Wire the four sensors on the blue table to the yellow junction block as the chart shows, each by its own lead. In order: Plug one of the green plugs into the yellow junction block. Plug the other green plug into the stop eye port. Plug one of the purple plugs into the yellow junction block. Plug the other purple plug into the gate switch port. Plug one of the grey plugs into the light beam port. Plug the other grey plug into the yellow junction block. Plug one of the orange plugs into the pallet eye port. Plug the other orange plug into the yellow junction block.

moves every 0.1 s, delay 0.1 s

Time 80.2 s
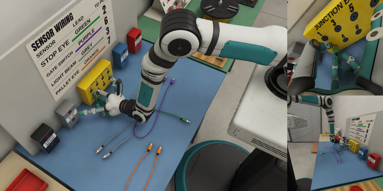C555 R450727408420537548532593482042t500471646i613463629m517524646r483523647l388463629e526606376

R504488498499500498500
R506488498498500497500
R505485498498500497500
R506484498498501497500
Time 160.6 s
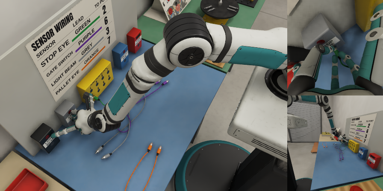C555 R431726380437568538558574465018t500484646i613463629m511514647r489514647l388464630e527599361

R497497502
Rm474495488
R497498503r526493486
R496497503m474495487
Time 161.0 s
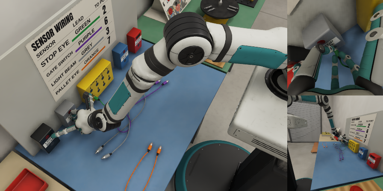C555 R431726380436568537558574466018t500484646i613463629m511514647r489514647l388464630e527599361

hold
R497497503m473494487
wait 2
R497497503501500501500m472493486r527492485
hold
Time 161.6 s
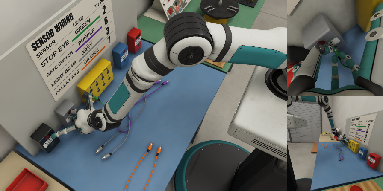C555 R431726380437568537559574466018t500484646i613463629m511514647r489514647l388464630e527599361

hold
R496496503
Rm471492485
R495496504r528491484
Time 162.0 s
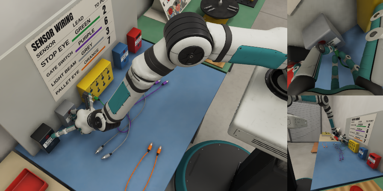C555 R431726380437568537559573466019t500484646i613463629m511515647r489514647l388464630e527599361

hold
R495497504
R495497504m471491484
Rm470491484
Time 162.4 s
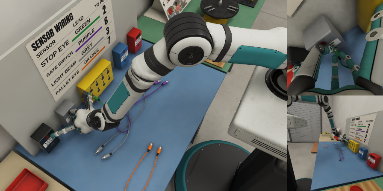C555 R430726380437568538559574466018t500485646i613464629m511514647r489514647l387464629e527599361

hold
R496497504r529490483l499499499
Rm470490483
Rt500499501
Rt500498501i499498501
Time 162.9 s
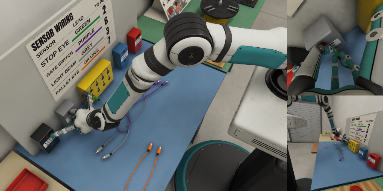C555 R430726380437568538558574466018t500485646i613464629m511514647r489514647l386464629e527599361

R495496504m469489483l500498499
R494496505m469489482r530490482l499498499
Ri497498502l500498499
R493496505i497498502l501499500
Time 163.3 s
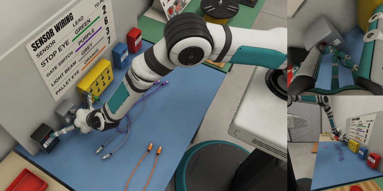C555 R430726380437568538559574466017t500485646i613465630m511514647r489514647l386463628e527599361

R492496505t500497501i497498502m469489481
Rr531489481l502499501
Ri497497501
Rt500496502
Ri496497501m468489480l502498502
Rt500495502i496497502m468488480r531489480
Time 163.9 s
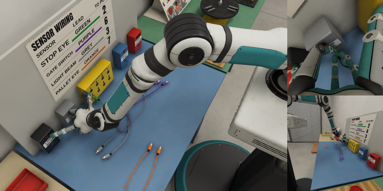C555 R430726380437567538558574466017t500485646i612465630m511514647r489514647l386464627e527599361

R492496506i496496502r532489480l503498502
Ri500495497m468488479l503498502
R491497506t500495503i501494496r532488480l502498501
R490497506t500494503i501494496r532488479l503498502
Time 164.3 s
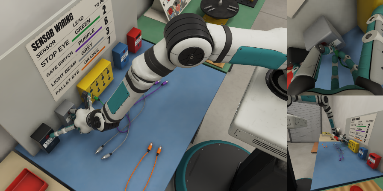C555 R430726380437567538558574466017t500485646i612464630m511514647r489514647l386464628e527600361

Ri500494496
R489496507i496496500m468488478r533488479l504498503
hold
Rt500493503i499495497m467488478r533488478
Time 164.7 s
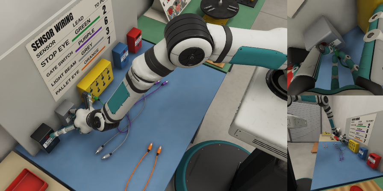C555 R430726380437567538558574466017t500485646i613464628m511514647r489514647l386464628e527600361

Ri499495497
Ri499494497m467488477l505497503
Rt500492504i499494497
R489497506l505497504
R490497506500498501500r534487478
R491497505500498502500r534487477l506497504
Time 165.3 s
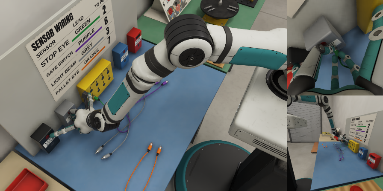C555 R430726380436566539557575466017t500485646i611465630m511513647r489514647l386464628e527600361

R492497505500498502500t500491504i501493496l506497504
R492497505500498503500t500491503i502493496m466488476
R492497505501498503500i503493496r535487476l505498504
R492497505501498503500m466488476
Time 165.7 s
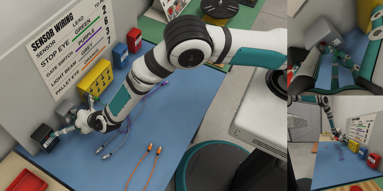C555 R430726380434564540555577467017t500484647i610463630m511513647r489513647l388462629e527601361

R491497506501499503500
Ri501497499m465488476r535488476l504500503
Ri500498500l505501504
Ri499499501l504502504
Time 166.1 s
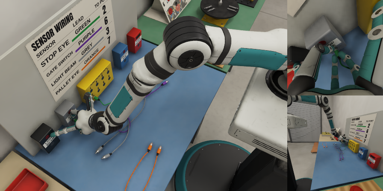C555 R430726380433563540554578469017t500484646i613459627m511513647r489513647l390462631e527601361

Ri500499500l501501501
Rt500492504m464488476
R492496505i500501500m464488475l503502503
R494497504i501501500r536488475l502502502
R496497503501500502500l499501500
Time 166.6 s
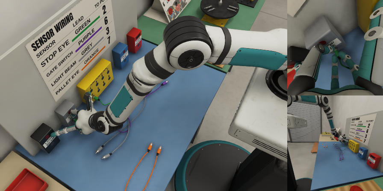C555 R430726380433563540554578469017t500484647i613459627m511513647r489513647l391464633e527601361

R498498502501500503500i499502501
R499498502502500504500i499503502m463488474
R500498501503500505500i499503502l496499496
R500498501503500506500
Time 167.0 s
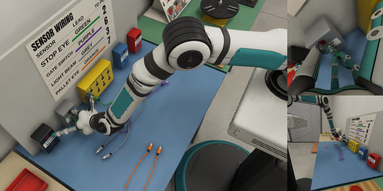C555 R431726380430559541551581471018t500483647i613462628m511513647r489512647l390464632e527602360

R500498501504500506500
R499497501503500505500t500494502m462488474r537489474
R497497502
R496496503t500496501
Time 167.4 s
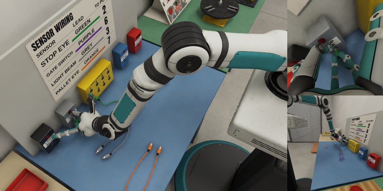C555 R431726380428554543547584473019t500481648i613463629m511513647r489512647l387464629e526604359

R495496504
R494496505t500497501
R493496505t500498501r538489474
R492496506
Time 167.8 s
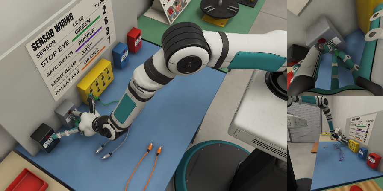C555 R431726380428555542548584473019t500481647i613463629m511513647r489512647l387464629e526604359

Rt500499501
R492496506
Rt500499500
Rt500499500m461487473
hold
Rt500500501
R493496505t500501500
R495496504
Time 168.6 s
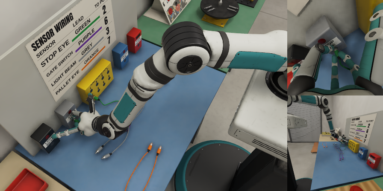C555 R431726380428555542548583473018t500483648i613463629m511513647r489512647l387464629e526604359

R497497503t500497499m463490474r536492474
R499497502m464491474r535493474
R500498501t500498499
R502497500t500496500m466494476r534496477
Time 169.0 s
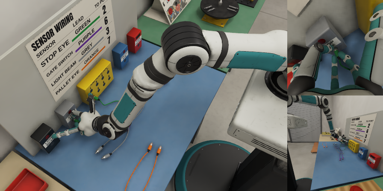C555 R431727380428554543547584473019t500481646i613463629m511513646r488513645l387464629e526604359

R503497499
R505498497t500493501m468498478r532500479
Rt500491502m469500480r531502481
Rt500490502m470502481r530503482
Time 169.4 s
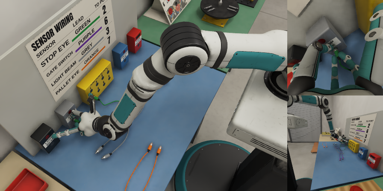C555 R431726380427553543546585473025t500477645i613463629m511515644r488515644l387464629e526604359

Rt500491502m470502483r530504484
Rt500491502m471502484r530503485
Rm471500484r529502486
Rm472499486r529501487
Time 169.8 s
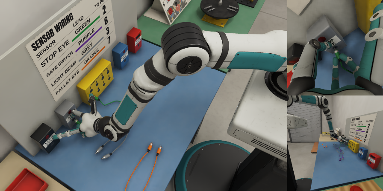C555 R432726379427553543546585474036t500470647i613463629m511521644r488521644l387464629e527603358

R501500501501500501500t500499500m472498486r529500487
R501501501502500502500m472497487r528499488
R501503501502500504500t500500501m473497487
R500503501503500506500t500501501m473497488r528498489
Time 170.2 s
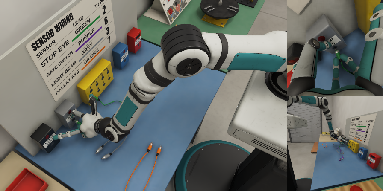C555 R432727379425549544542587476039t500470647i613463629m511523645r488523645l387464629e526605358

R501505500505500506500t500502501r527498489
R501506500505500506500m474496488r527497489
R501505500505500506500t500502499m474495488r527497489
R501503500504500506500t500502499r526496489
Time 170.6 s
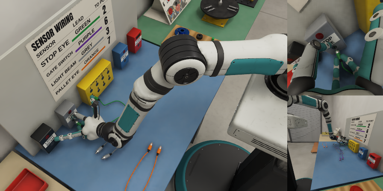C555 R431729379421540547536592482039t500472647i613463629m511524645r489524646l387464629e525612356

R501502500502500504500m474495489r526496490
R501501501501500502500m475494489r525496490
hold
R500499501m476494489r524496490
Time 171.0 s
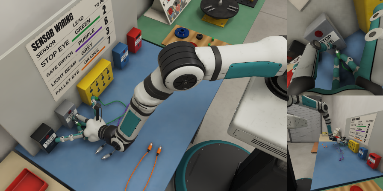C555 R432730379420536548532593484037t500473647i613463629m511524646r489524646l387464629e525615356

Rr524495490
R500498501m477493490r523495490
Rr522495490
Rm478493490
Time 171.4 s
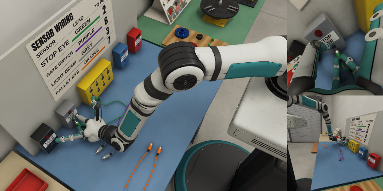C555 R432730379420536548532593484037t500473647i613463629m511524646r489524646l387464629e525615355

Rm479493490r521495490
Rr521495491
Rm480493491r520494491
Rm481493491r519494491
hold
R500498501499500499500m482493491r518494491
R501497500498500497500m483492492r517494492
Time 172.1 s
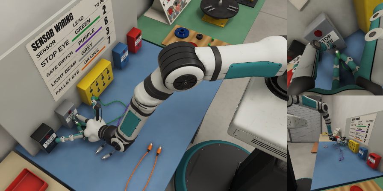C555 R432730379421538548534593483035t500473647i613463629m511523646r489522646l387464629e525615356

R502497500496500496500
R503498500495500494500m484493493r516494493
R503498500495500493500m486494493r515495493
R504498499495500493500r514495494
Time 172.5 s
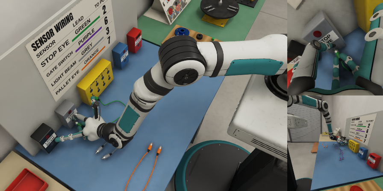C555 R432730379424546545541589478032t500473647i613463629m511519645r489521646l387464629e525610357

R504498499495501493500m487497494r513496494
R504498499495501494500m488498495r512496495
R505500499496500495500m489499495
R506502499497499495500m489499496r511497495
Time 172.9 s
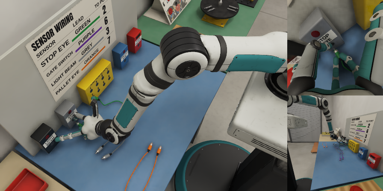C555 R434731378429557542549582471032t500473647i613463629m511518645r489520645l387464629e526605358

R505504499497500496500m490500497r510497496
R504504499498500497500m491500497r509497496
R503503499499500497500m492501498
R503501500499500498500r508498497
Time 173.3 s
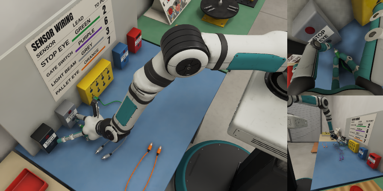C555 R435733378432561540553579469032t500473647i613463629m512519645r489520645l387464629e526605358

Rm493502498r507498497
R502499500m494502499r506498498
Rm494502499r505499498
Rm495502499
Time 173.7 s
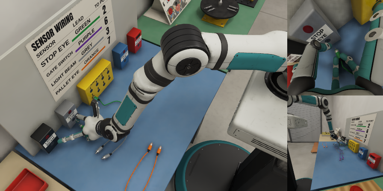C555 R435733378432562540553579469033t500473647i613463629m512521646r488520645l387464629e526605358

Rr504499499
Rm496501499r503499499
Rm497500499r503500499
Rr502500499
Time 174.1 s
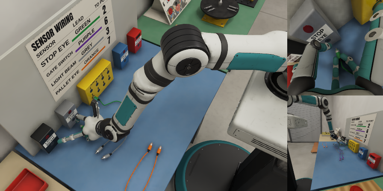C555 R435733378432562540553579469034t500473647i613463629m512522646r488520645l387464629e526605358

Rm498500500r502500500
Rr501501500
Rm499499500r500501501
R501500501m500499500r499501501
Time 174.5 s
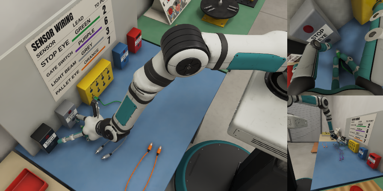C555 R435733378432562540553579469035t500473647i613463629m512522646r488520646l387464629e526604358

Rm501499500
R501500501m502499500r498501500
R501500500m502500500r498501500
Rm503500500
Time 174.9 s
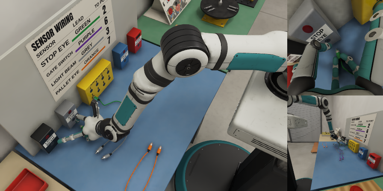C555 R435734378432562540553579469035t500473647i613463629m513521646r486521646l387464629e526605358

R501499500
Rr499500501
hold
R502499500500500501500
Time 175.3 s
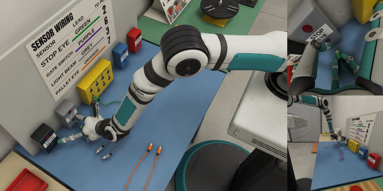C555 R435734378432561540553579469037t500473647i613463629m515521646r485521647l387464629e526605358

R502500499501500502500
R503502499502500503500
R503502499502500503500
R502502499501500502500t500502500m499499501r501499500
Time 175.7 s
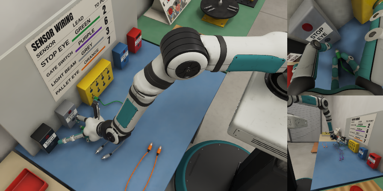C555 R436734377430558541550581471035t500473647i613463629m516519646r485519647l387464629e526607357

R502502500t500504499i499501501m498500500r503498499l501500501
R502503500501500501500t500507497i496502504m496498499r504496498l505501504
Rt500511495i494502505m494495496r507493496l506502505
R501502501t500508496i494502505m495497498r505495497l506502505
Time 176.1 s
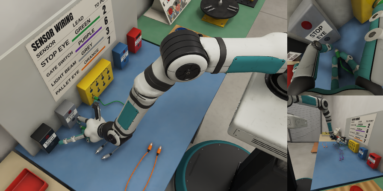C555 R436735377430557542550582472020t500482643i608465633m513514643r489513644l392465633e526608357

R501502501t500507497i494502505m495497498r505495497l506502505
R501501501t500502500i494502505m497500500r503498499l506502505
R501501501t500503499i494502505m496499499r505497498l506502504
R501501501t500501501i494502504m496501500r504500500l506502504
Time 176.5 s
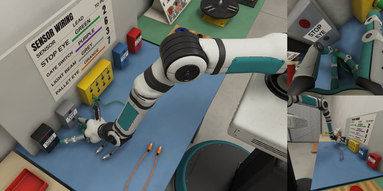C555 R436736377430557542550582472014t500486642i603467638m512511643r489510643l397467637e526609357

R501501501t500503499i495502503m495499499r505498498l506502504
Rt500501500i497501502m496501500r505499499l507502504
Rt500502499i495502503m495500499r506498498l507502504
Rt500502499i495502503m494499499r506498498l507502504
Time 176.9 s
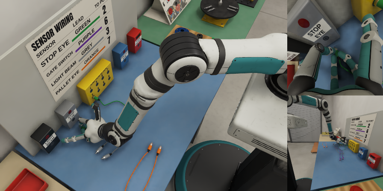C555 R436736377430557542550582472010t500489641i597469642m512509643r489508643l406469642e526609357

Rt500503499i497501502r506498498l506502503
R501500500i497501501
Rt500502500m494499498r506499498
Rm493499498r507499498
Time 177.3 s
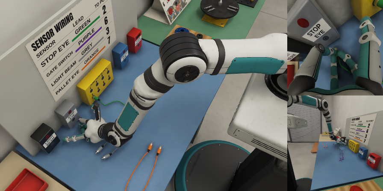C555 R436736377430557542550582472007t500492641i592470644m512507643r490506643l411471645e526609357

Rt500501500i497501501
Rt500501500i497501501r507499498
Rt500501500m493499498r507499498
Rt500501500r507498498
Rt500501500m492499498
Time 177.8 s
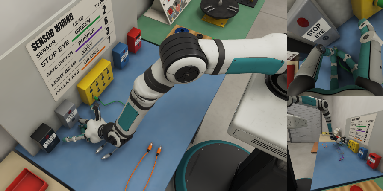C555 R436736377430557542550582472006t500493641i589471645m512507643r490506643l411471645e526609357

hold
Rt500502500m492499498r507499498
Rt500502499
Rm493499498
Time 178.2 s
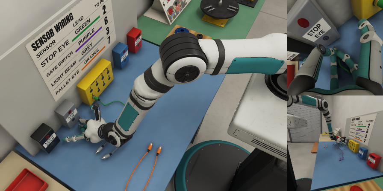C555 R436736377429557542549582472002t500493641i589471645m509505642r492503642l411471645e526609357

R501500501t500502499
Rm495500499
hold
Rt500503499r506499499
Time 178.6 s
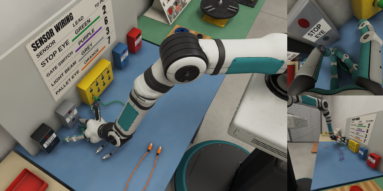C555 R436736377429557542549582472000t500493641i589471645m508504642r492503642l411471645e526609357

hold
Rm495500499r506499498
Rt500493505i524492484m500507505r499508504l476492484
Rt500496503i522493486m499506503r502505502l478493486
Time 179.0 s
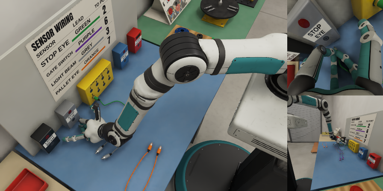C555 R436736377429557542549582472000t500493643i593470643m508504642r492503643l407470643e526609357

Rt500493504i517494489m501508505r498508504
Ri507497494m501509504r498509504l493498494
Rm501510505r498510505
Rm501510505r499511505
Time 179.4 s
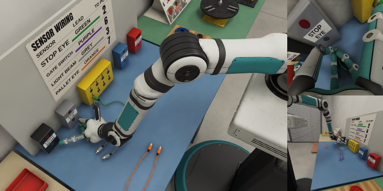C555 R435735377429557542549582472007t500486646i612463630m509506644r491505644l388464630e526609357

Rm500511505r499511505
Rm500512505r500512504
Rm499512504r501510503
Rm497510503r503509502
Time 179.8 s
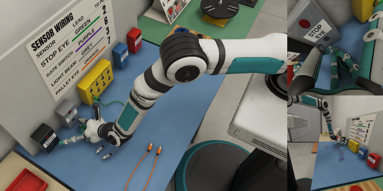C555 R435736377429557542549582472015t500486647i612463630m512510647r488512648l388464630e526609357

Rm496510502r505508501
Rm494509501
Rm493508500r506507501
Rr507507501
Rm492507500r507506500
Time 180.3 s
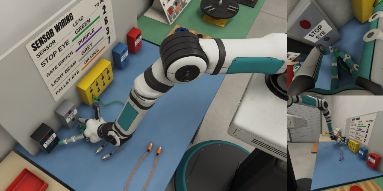C555 R435735377429557542549582472017t500486647i612463630m512513648r488513648l388464630e526609357

Rm491507500r508506500
Rm490506499r509506499
R503501500m489506499r509505499
R503499501r510505499
R503496501m488505498
R503493500r511503498
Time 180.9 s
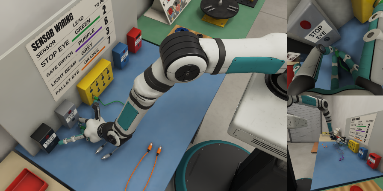C555 R435735377429557542549582472018t500486647i612463630m511515649r488514648l388464630e526608357

R502490500m488502497r512502497
R500488500m487499496r513499496
R500487501m487496495r514497495
R500489502499499500500m486495494r514496495
